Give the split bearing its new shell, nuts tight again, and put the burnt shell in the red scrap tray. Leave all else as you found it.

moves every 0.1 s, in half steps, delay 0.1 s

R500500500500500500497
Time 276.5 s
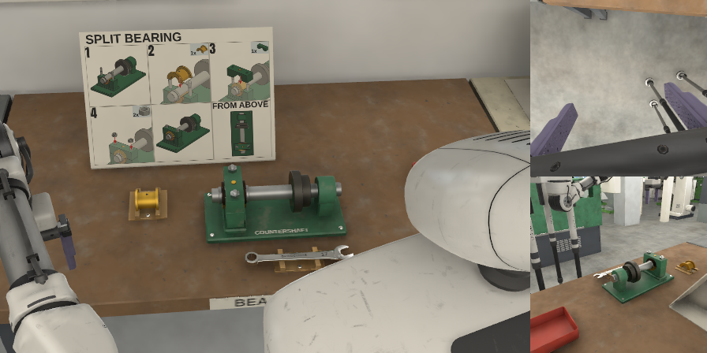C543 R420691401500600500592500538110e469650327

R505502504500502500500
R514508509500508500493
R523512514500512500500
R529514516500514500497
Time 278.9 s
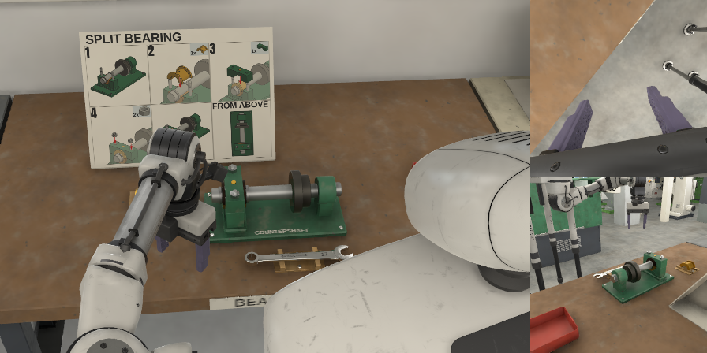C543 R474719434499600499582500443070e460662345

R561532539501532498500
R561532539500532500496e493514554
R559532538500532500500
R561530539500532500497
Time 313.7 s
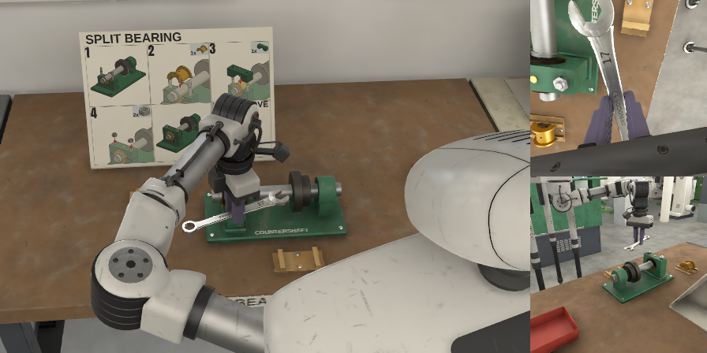C543 R494726464500600500539500408017e461669380

R542504488500528500500
R542506493501522498500e501500509
R544510493501518498500
R547520498500514500500
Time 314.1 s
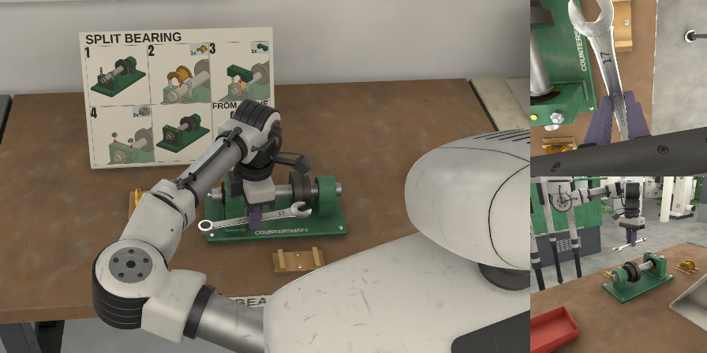C543 R502727462500600500524500403017e461669381

R548530501500514500500
R551536504500512500500
R551540504500510500500
R549542505500510500500e510516533
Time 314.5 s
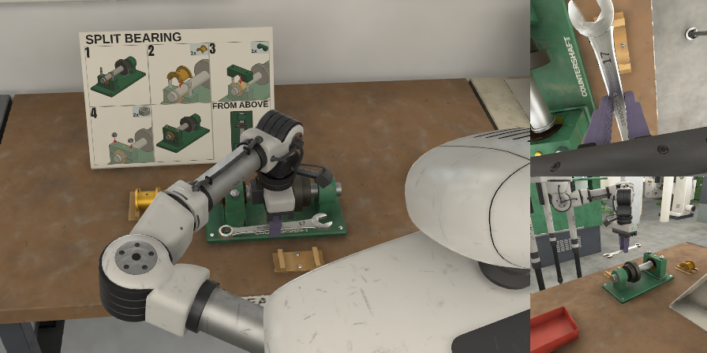C543 R513734463500600500514500401017e463673387

R543546503500508500500
R535544503501506498500
R528540503501504498500
R518536504
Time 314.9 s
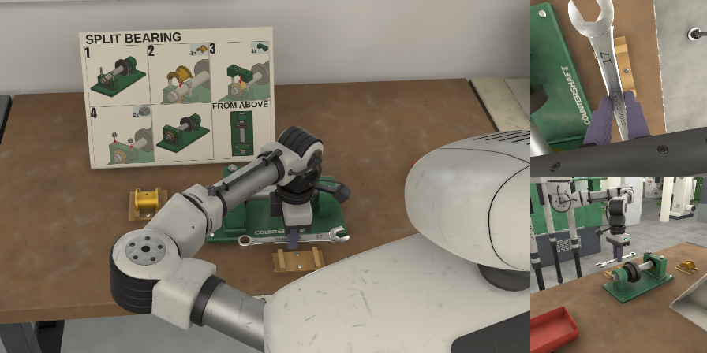C543 R520742463500600500510500401017e464676392

R511532504500502500500e505510512
R506530500
R504526499
R503524499
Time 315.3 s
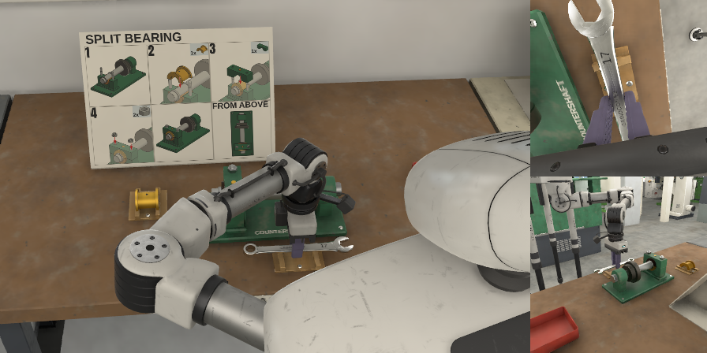C543 R522750464500600500509500400017e465680394

R503520499
R503514499
R502508501
R500506500
